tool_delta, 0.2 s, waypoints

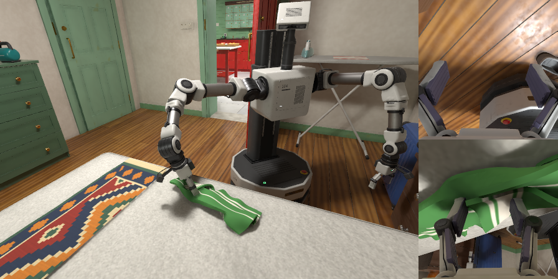R -83 578 710, 34 94 7, -36 6 93, 56. L 835 715 865, 0 100 0, -94 0 -33, 96. Camera 1122, -1 45 89, 100 3 0

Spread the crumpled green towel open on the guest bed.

R501506500495499500490 L500500500500500500500
